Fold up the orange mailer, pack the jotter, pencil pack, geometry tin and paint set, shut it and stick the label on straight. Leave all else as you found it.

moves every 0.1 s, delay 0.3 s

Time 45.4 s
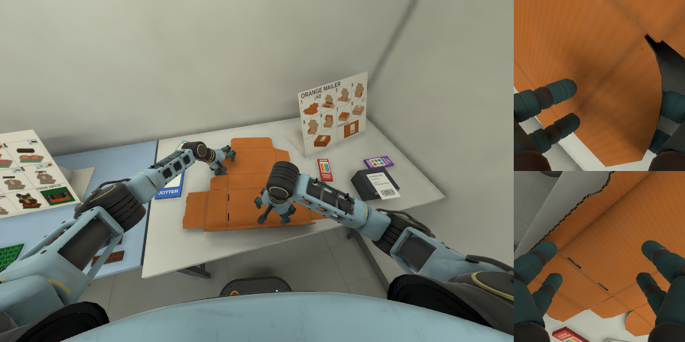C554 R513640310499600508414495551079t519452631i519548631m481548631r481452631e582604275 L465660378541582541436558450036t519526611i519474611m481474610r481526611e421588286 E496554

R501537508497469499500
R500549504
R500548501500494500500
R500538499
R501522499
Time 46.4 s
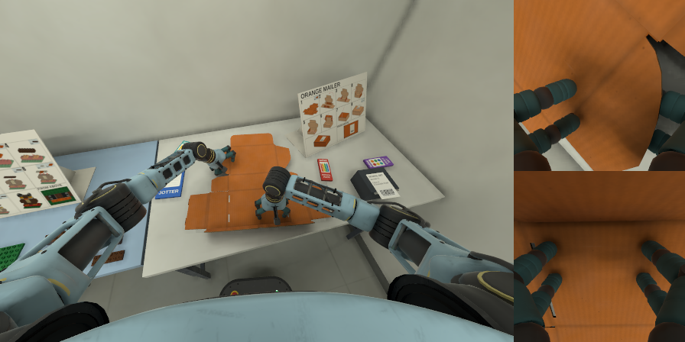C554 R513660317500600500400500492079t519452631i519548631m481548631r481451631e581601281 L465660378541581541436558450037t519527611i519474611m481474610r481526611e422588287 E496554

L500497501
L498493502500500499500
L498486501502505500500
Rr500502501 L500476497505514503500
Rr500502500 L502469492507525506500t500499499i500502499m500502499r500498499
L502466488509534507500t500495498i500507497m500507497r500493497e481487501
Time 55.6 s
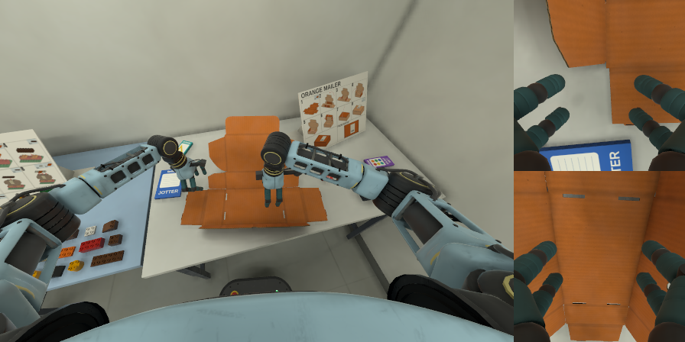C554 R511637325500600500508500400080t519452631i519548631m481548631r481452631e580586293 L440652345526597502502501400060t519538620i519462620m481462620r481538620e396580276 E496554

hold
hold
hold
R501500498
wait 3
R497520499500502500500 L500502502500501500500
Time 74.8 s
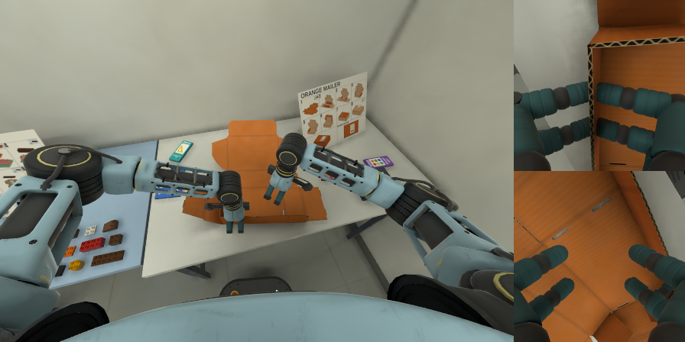C554 R518636323493600497442493418049t519466621i519532622m481532622r481468621e588589287 L481654306501600496498504600000t519503605i519490606m481490605r481503604e413565294 E496554

R522497491496546503500
R521499491495546503500i500501500
R519501490494545503500
R517503490492545502500
R516504490491545502500
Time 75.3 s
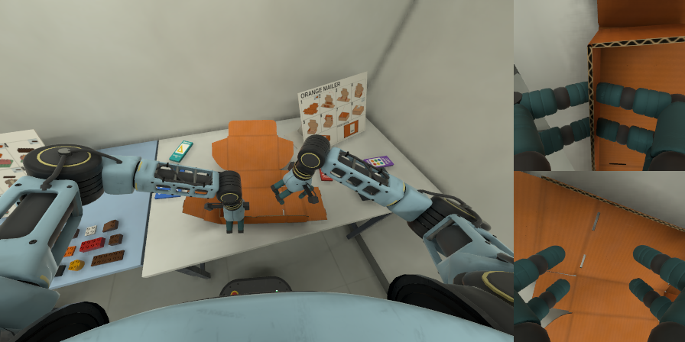C554 R527634320485599498406486470059t519462620i519537620m481538620r481462620e598590279 L481654306501600496498504600000t519503605i519490606m481490605r481503604e413565294 E496554

R515505489490545502500
R515507488490544502500
R514508487489544502500
R514508488490544502500
R514508488490545502500
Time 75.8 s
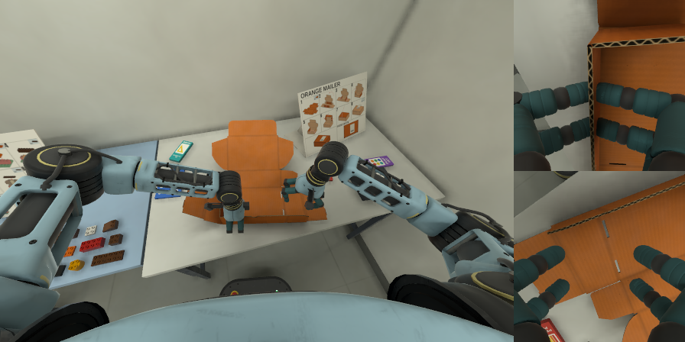C554 R534635316481598499408482535059t519462620i519538620m481538620r481462620e605590270 L481654306501600496498504600000t519503605i519490606m481490605r481503604e413565294 E496554

R514509488490545502500
R514509487490545501500
R514509487489544501500
R513508487490542502500
R509506491493530501500
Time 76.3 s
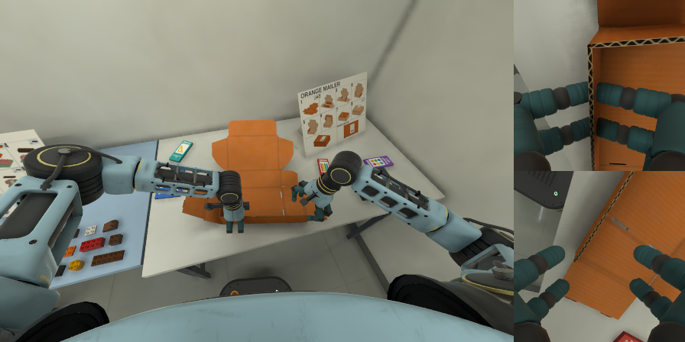C554 R540639311477597498448489585059t519462620i519538620m481538620r481462620e610589262 L481654306501600496498504600000t519503605i519490606m481490605r481503604e413565294 E496554

R505503495496517501500
hold
hold
hold
hold
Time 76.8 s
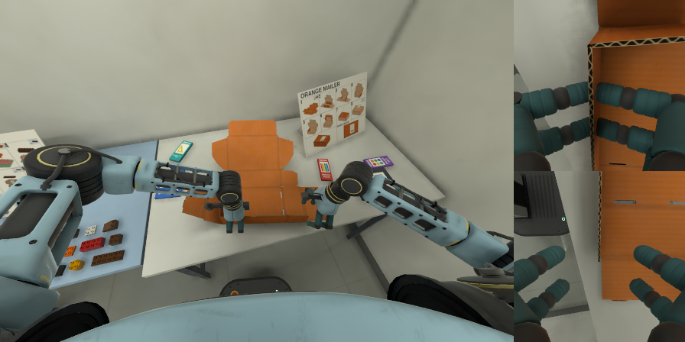C554 R545641307474597499496500600059t519462620i519538620m481538620r481462620e614586255 L480654306501600496498504600000t519503605i519490606m481490605r481503604e413565294 E496554

hold
hold
R498500500
hold
hold
Li500513490r500492495
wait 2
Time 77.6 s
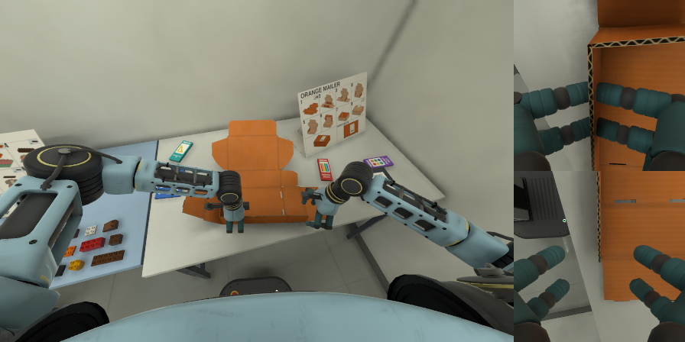C554 R544642307474597499498500600059t519462620i519538620m481538620r481462620e614587255 L481654306501600496498504600000t519503605i519490606m481490605r481503604e413565294 E496554

R501519501
R501537504500499500500
R500541515
R497532526
R495520536
R492513540
R486507539
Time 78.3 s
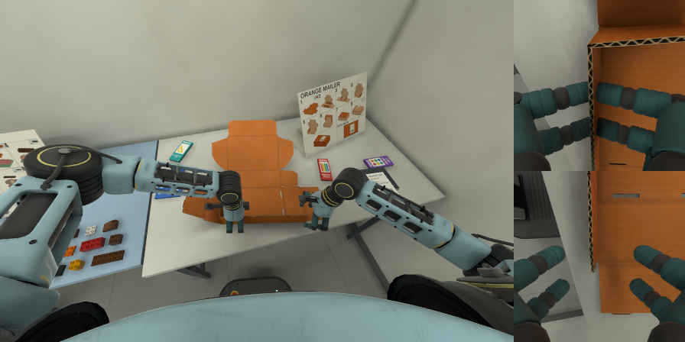C554 R545651310474596498497501600059t519462620i519538620m481538620r481462620e612590255 L480654306501600496498504600000t519503605i519490606m481490605r481503604e413565294 E496554

R480503536
R471499530
R465495521
R461491511
R460488500
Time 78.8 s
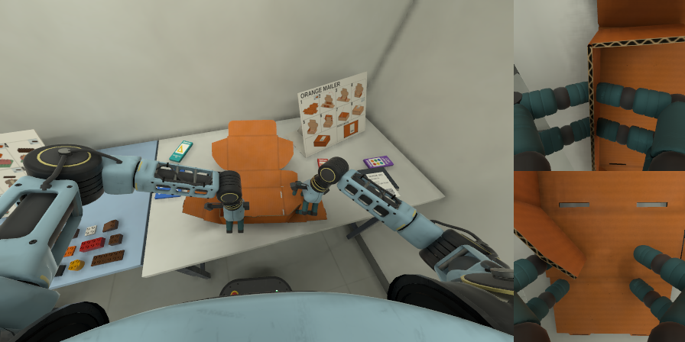C554 R540656325474596498497501600060t519461620i519538620m481538620r481462620e601598264 L480654306501600496498504600000t519503605i519490606m481490605r481503604e413565294 E496554

R461488489
R465489481
R473493480
R484496485
R504498504
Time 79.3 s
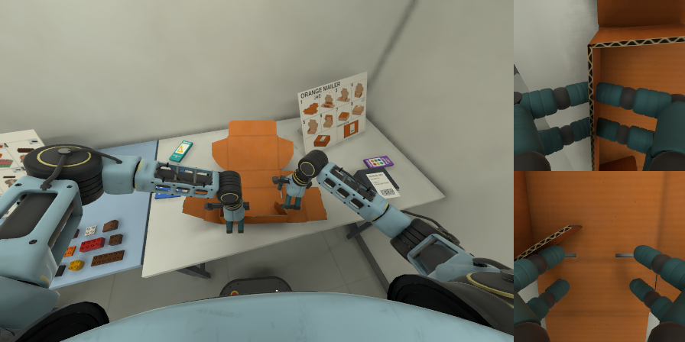C554 R524652327474597499497500600059t519462620i519538620m481538620r481462620e591602271 L481654306501600496498504600000t519503605i519490606m481490605r481503604e413565294 E496554

R525497523t499500499
R545495533
R556493534
R561490535t500499500
R559489537t501499501
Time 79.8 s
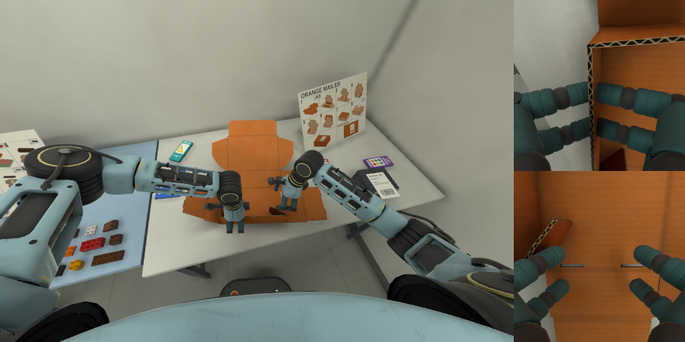C554 R524651327474597499497500600059t518463620i519538620m481538620r481462620e590603272 L481654306501600496498504600000t519503605i519490606m481490605r481503604e414565294 E496554

R551496538
R541508538
R527526537
R514539534
R502536524
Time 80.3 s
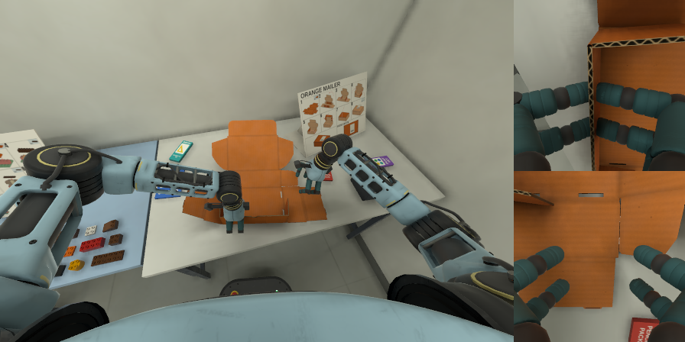C554 R546648342473596499497501600060t519462620i519538620m481538620r481462620e596596274 L481654306501600496498504600000t519503605i519490606m481490605r481503604e413565294 E496554

R493524514
R482512503
R474506496
R477503488
R483501483
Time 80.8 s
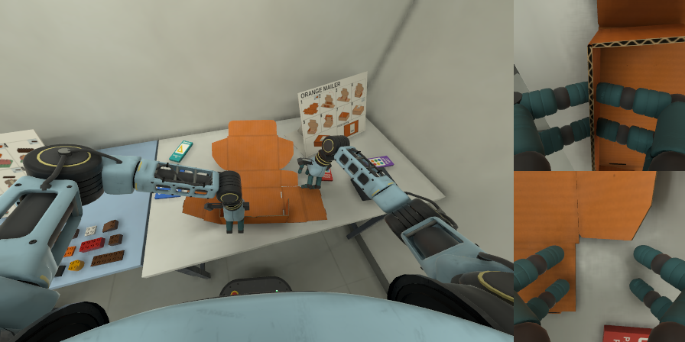C554 R551660353473596498497501600060t519462620i519538620m481538620r481462620e588596281 L481654306501600496498504600000t519503605i519490606m481490605r481503604e413565294 E496554

R492500482
R496499484
R496492482500500500500
R494485479
R486479476
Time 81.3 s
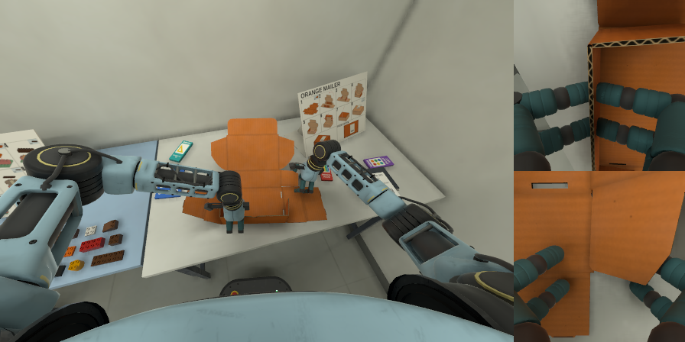C554 R543661348474597499497500600060t519462620i519538620m481538620r481462620e587599279 L481654306501600496498504600000t519503605i519490606m481490605r481503604e413565294 E496554

R477477476
R467480481e498501501
R460485487
R456495495i500498500
R455503501 Li500514489m500510494
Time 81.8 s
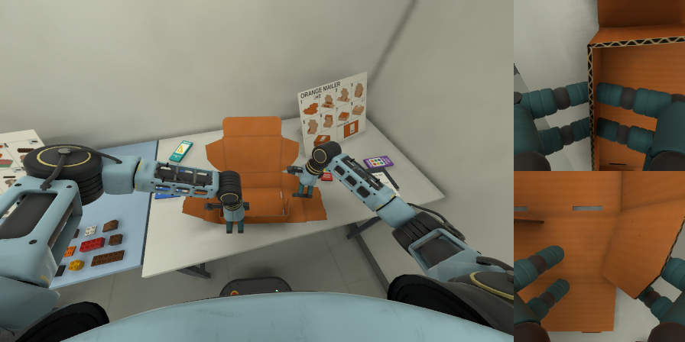C554 R538654340474597500498500600062t519462620i519539620m481538620r481462620e592599274 L480654306501600496498504600000t519503605i519490606m481490605r481503604e413565294 E496554

R460510508i500497500
R468514513
R479513512
R490508508
R506492501i500501500
